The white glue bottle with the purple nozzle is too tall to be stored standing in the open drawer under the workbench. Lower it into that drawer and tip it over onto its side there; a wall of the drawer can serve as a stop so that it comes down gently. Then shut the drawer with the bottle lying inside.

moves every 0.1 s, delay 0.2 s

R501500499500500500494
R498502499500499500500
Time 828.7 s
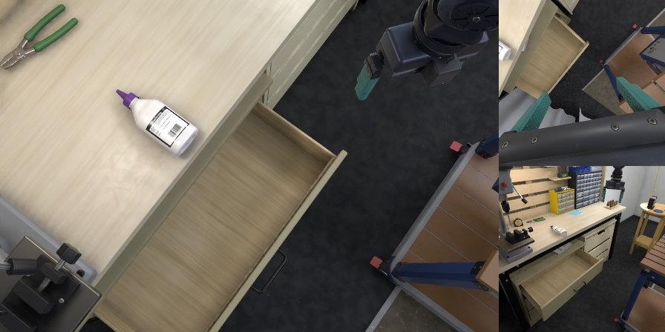C578 R555662315496600492596506528110e668545298

R492505500500498500500
R481512500499496499504
R468518501499494499500
R456525501499492498500
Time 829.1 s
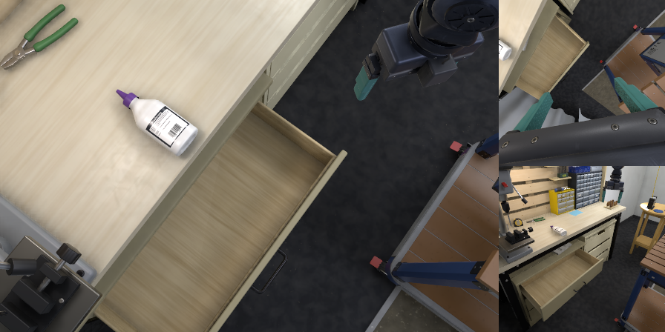C578 R553663315496600492595506530104e667545298

R448529501499490498500
R444531502498489498500
R443531502498488498500
R443531502498488498500
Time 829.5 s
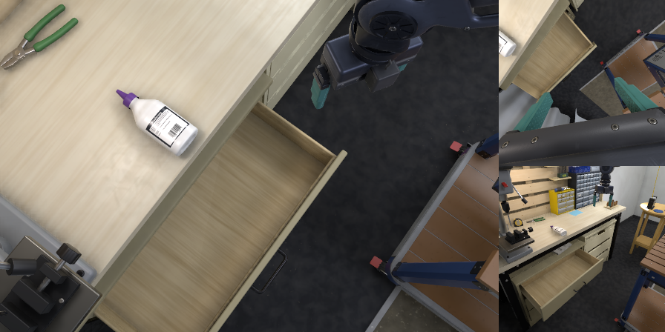C578 R537672316500600491592504539104e650550302

R443532501498488498500
R443532502498489498500
R443532502498489498500
R443532502499489498500
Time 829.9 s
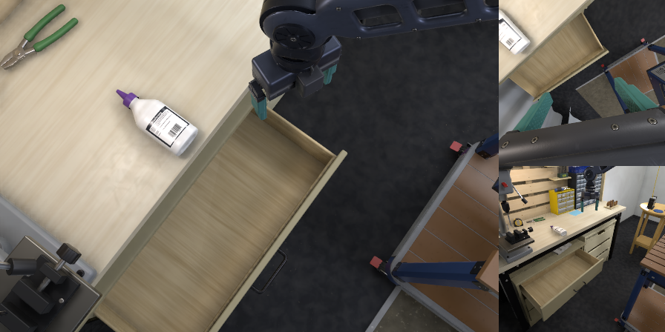C578 R519681317504599488586502551104e627562307

R443532502499489498500
R443531502498489498500
R443531502498489498500
R443531502498489498500
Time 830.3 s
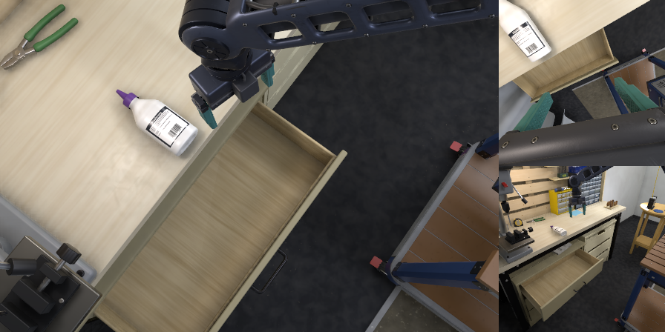C578 R495694318510599487577500564104e606578311

R443532502498488498500
R446531502498489498500
R450529502498490499500
R460523501499492499500
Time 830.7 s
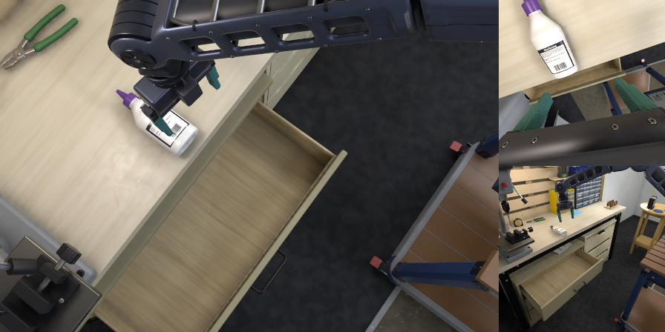C578 R474705319515598486567500574104e587600314

R472516501500494500500
R484509500500497500500
hold
R499502500
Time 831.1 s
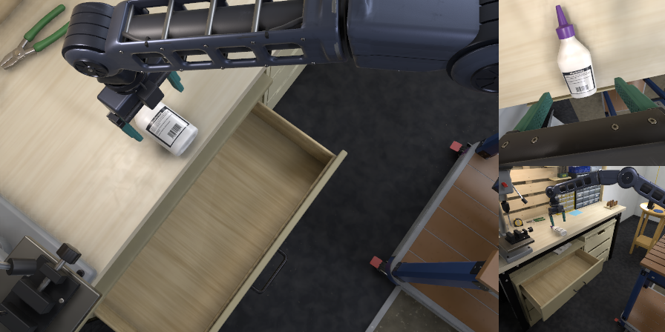C578 R461712319518597486560500580104e573623314

hold
hold
hold
hold
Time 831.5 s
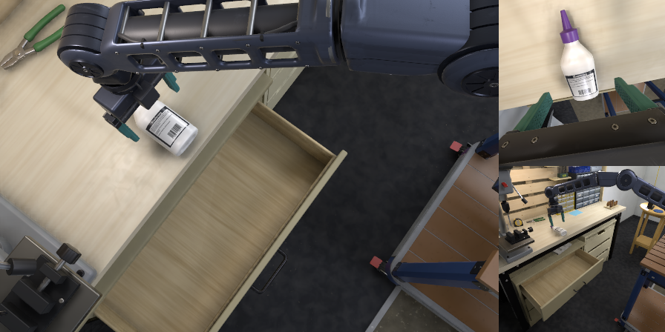C578 R459713319518597486560500580104e572626314

hold
R502500499
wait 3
R500505500499500499496
R499511501498500498486
R496524502497500496500
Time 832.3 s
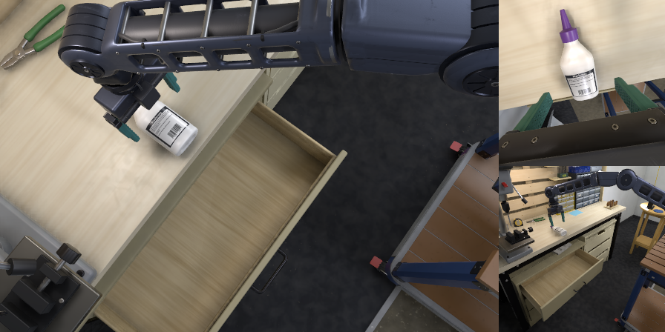C578 R460713319518597486560500580104e572626314

R494532503496500495500
R495538503497500495500
R498535502498500497500
R501527500
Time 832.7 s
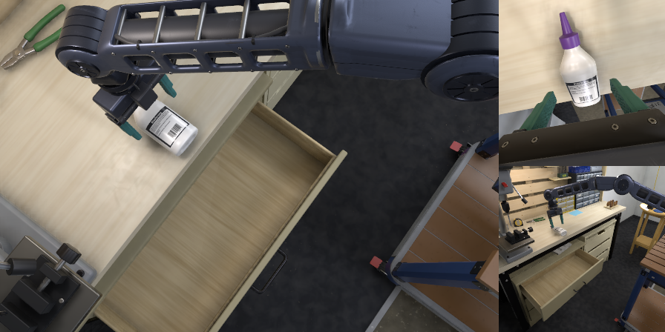C578 R458720320522596483560500580090e568636315

R501520499
R502511499
hold
hold
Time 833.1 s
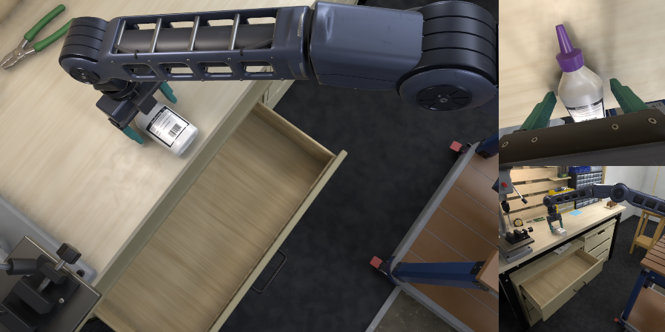C578 R457730321525595482560500580090e566646316

R501500500500500500460
R501500500500500500460
R502500500500500500460
R502500499
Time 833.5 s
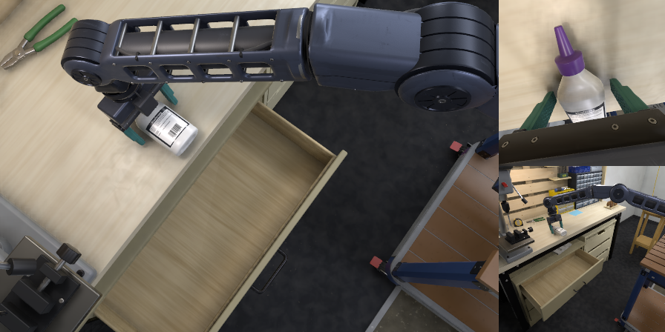C578 R457731321525595482560500580090e566646316

R502500499500500500460
R501501499500500500460
R502501499500500500490
R502501499500500500490
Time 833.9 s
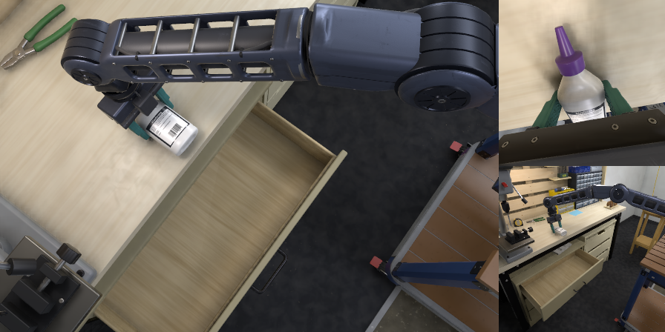C578 R457731321525595482560500580065e565647316

R502501499500500500490
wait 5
R502496499500500501500
R502490498501499502500
R504478496502498504500
R506468494504496507500
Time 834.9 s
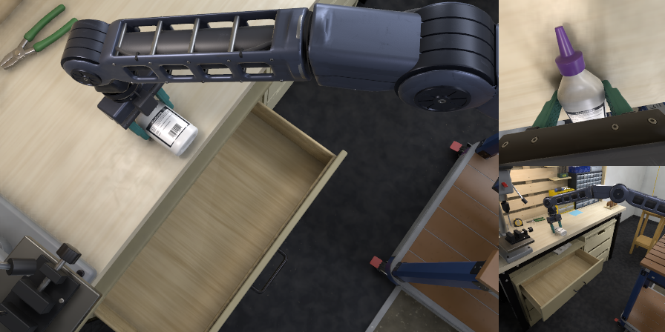C578 R457731321524595482560500580064e566646316

R509463490506494510500
R512464486508492513500
R513470483509490514500
R514475483509490515500
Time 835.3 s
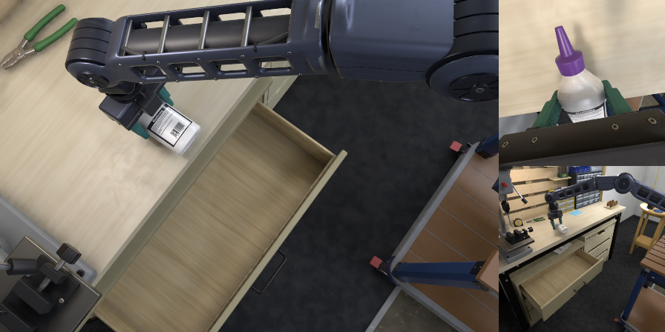C578 R459721318516598488555501583064e570631314

R513480484508491513500
R512483486506493511500
R509487489505494508500
R506492493503496506500
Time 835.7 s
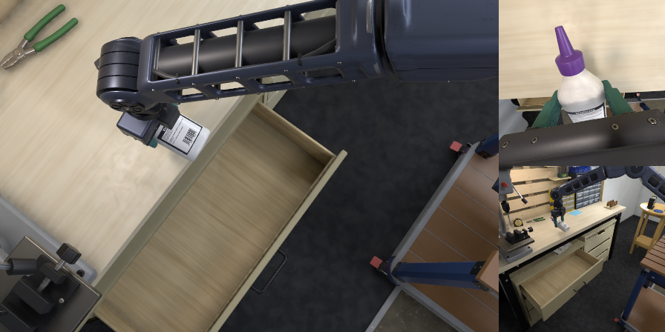C578 R463712313499600500545501589064e580608308

R504495496
R502498498
hold
hold
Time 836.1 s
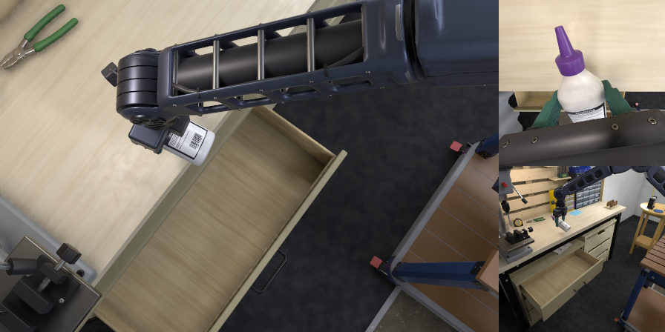C578 R465710310493600503541500591064e586599305

hold
R503499497501499502500
R506499493502499504500
R510499486503497509500
R514500480504496514500
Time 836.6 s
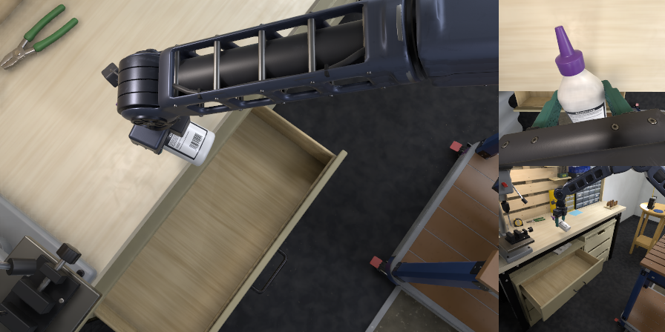C578 R465710310491600503540500592064e586599305

R518500475505494518500
R521500473506493520500
R521502472506492520500
R520503473506492521500
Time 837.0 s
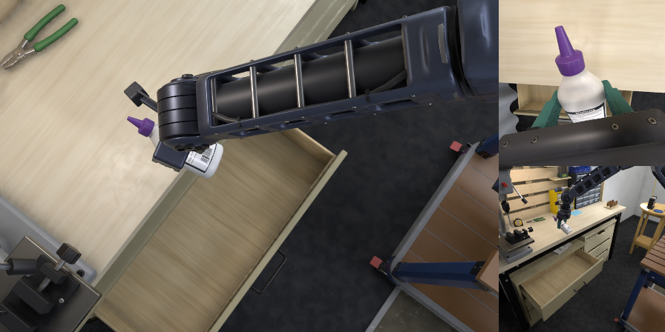C578 R469710305477597507536502593064e593589299

R519506473505492521500
R519508473505492521500
R518510474504492521500
R516513475504491521500
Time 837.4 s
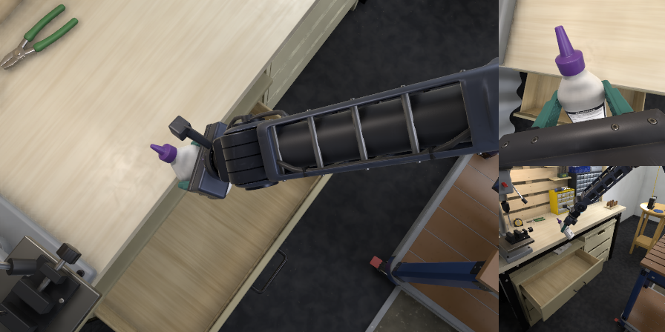C578 R477712294449586510525503597064e602580287

R515516478504491521500e498517438
R513520480504491521500e492524445
R511524483504490521500
R509528485503489521500
